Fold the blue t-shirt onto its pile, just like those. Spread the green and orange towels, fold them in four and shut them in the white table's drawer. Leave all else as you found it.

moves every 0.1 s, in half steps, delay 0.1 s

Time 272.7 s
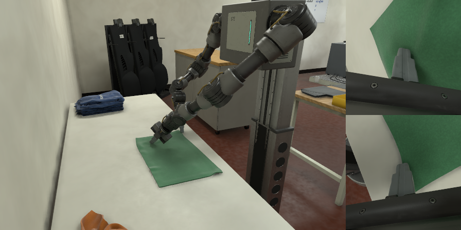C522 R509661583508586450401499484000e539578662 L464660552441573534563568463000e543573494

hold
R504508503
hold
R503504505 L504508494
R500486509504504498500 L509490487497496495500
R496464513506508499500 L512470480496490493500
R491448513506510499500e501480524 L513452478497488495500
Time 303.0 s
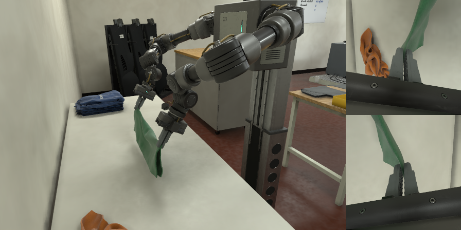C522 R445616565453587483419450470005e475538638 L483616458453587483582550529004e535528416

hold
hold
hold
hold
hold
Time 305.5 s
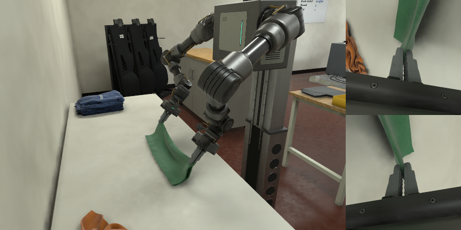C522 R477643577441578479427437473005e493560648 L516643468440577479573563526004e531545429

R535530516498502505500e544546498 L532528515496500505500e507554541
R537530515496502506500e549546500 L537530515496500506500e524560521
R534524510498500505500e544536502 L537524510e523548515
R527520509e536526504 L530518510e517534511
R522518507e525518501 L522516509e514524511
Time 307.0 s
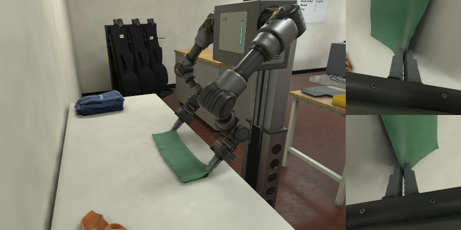C522 R495657584437574477430433475005e514577649 L533657475437574478570567525004e535566446

R497502499500500500517 L496502497500500500518
R495502498 L495502498
R495500498 L495500498
R495498498
R500494500500500500504 L501496497500498500504
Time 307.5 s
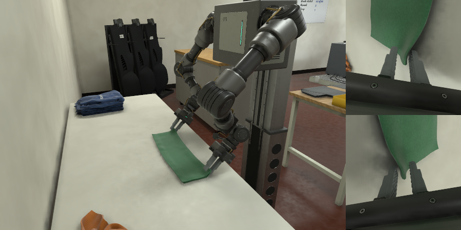C522 R494657583437574477430433475022e513577649 L532657475437574478570567525022e534565447

R507486501501500497500 L509486500e520510478
R513478504503500496504 L515478503500500500504e531512468
R516474505503500496500e514498518 L518474504e536514461
R515474503500500496509e521498523 L515474503e540516459
R502472495497506490500 L503470501e530504462
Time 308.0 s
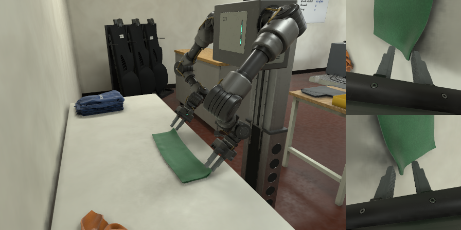C522 R496653584439576478429435474030e514576651 L535653475437575477570567525030e540567440

R486470487495512482509 L487468497500500500505e517492467
R478472480495514478500 L478468496502500499500e510484468
R477474478495514478509 L476470497501500497500
R481476480495512482500 L480472497
R487476484495510485500e463454515 L487476497
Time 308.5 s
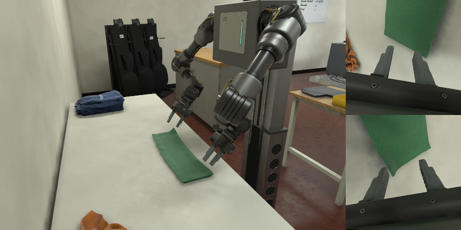C522 R493646580449584481418446483057e508569655 L532645475438575478571566525035e546566430

R493478486495508485509e469458514 L489478497502502499505
R492480488497508486500 L487480497
R489484492497508486500 L486480498
R487484493497508486500e476488488 L488482499
R492486497499506489500 L492486497
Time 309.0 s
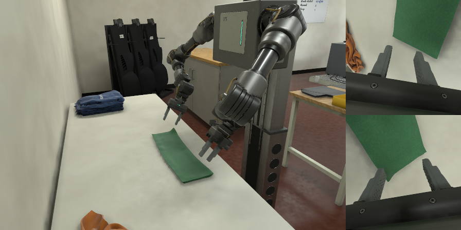C522 R490641577457589482411456492066e501561657 L528639474439576478572565525040e549563425

R496494500 L496492497
R499500503501502497500 L500496500500500500500
R501502502
hold
R501502497
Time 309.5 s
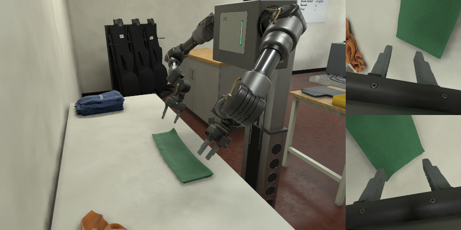C522 R488639576461590482409460495066e498560654 L527637474439576478572565525040e551563423

R497500486497502499500
R492500462492508502500
R488502437487518505500e510540466
R484502416482526505500e519558450
R483500396479534502500e525570435
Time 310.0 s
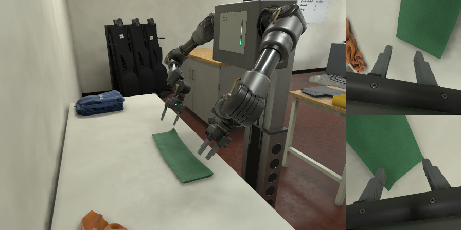C522 R487639569459589480409459503066e498564650 L527637474439576478572565525040e551563423

R485498387475542499500e534576422
R491496386472550494500e548580413
R499498393474556489500e558580407
R510502405477560482500e567572403 L500500500
R522510419479564477500e573562402
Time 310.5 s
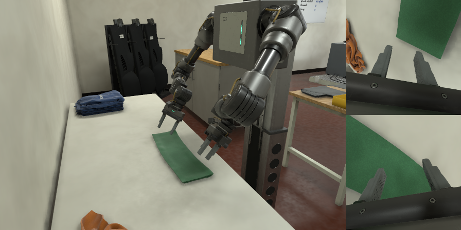C522 R484639541454586479418467547066e510584629 L527637473439576478572565525040e551563423

R531516437484564472500
R541520452489560470500
R547522465493554468500
R547522474496544471500
R541518484498534474500
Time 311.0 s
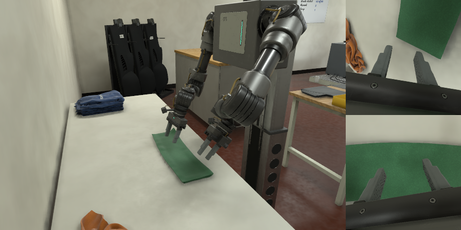C522 R493644525469594490451493587066e531597606 L527637473439576478572565525040e551563423

R530512489498522483500
R516506496498510492500
hold
hold
R500500500
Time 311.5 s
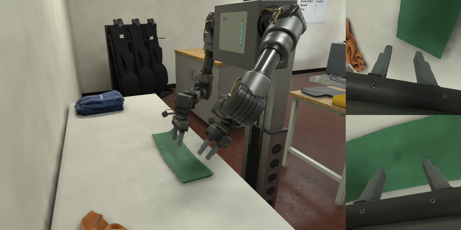C522 R499646523481598493466500594066e540599598 L527637473439576478572565525040e551563423

hold
R500510500502500495500
R497530499506500486500
R497546499511500477500
R496550500511500472500
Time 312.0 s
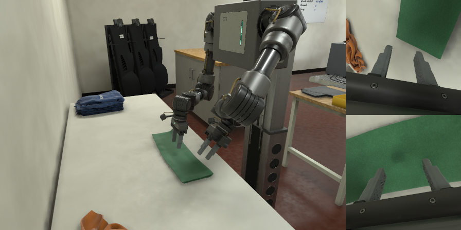C522 R499651523487599495466500594066e542600595 L527637474439576478572565525040e551563423

R497542499507500478500
R498528501503500489500
R499516503
R499514503
R500514500
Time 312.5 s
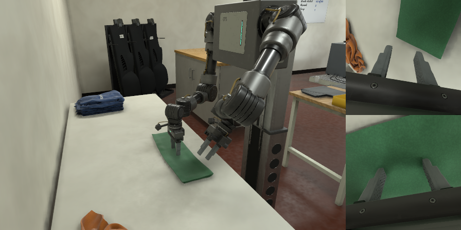C522 R498659523500600500466500594066e544599585 L527637473439576478572565525040e551563423

R500514500
R500510500
R500506500
hold
R500506500
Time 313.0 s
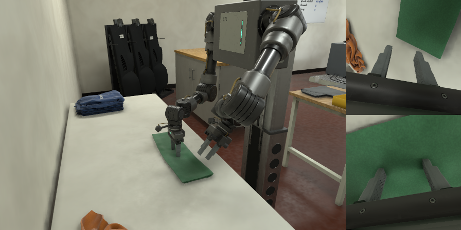C522 R498661523500600500466500594066e544599585 L528637474439576478572565525040e550563423

hold
R500506500500500500490
R500506500500500500490
R500506500500500500490
hold
R501506502500500500503
hold
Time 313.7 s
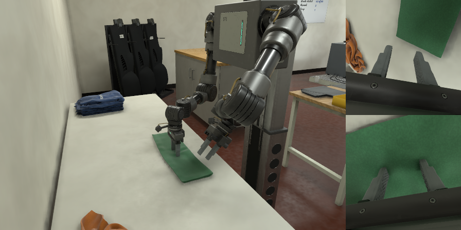C522 R498661523500600500466500594057e544599585 L527637474439576478572565525040e551563423

R501506502500500500494
R501506502500500500490
R501506502502500499490
hold
R501506502500500500503
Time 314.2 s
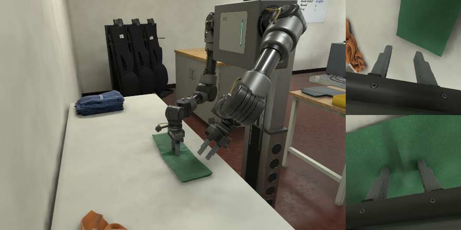C522 R498661523500600500466500594050e544599585 L527637474439576478572565525040e551563423

hold
R499506503500500500490
R499506503502500499490
R501506502502500499490
hold
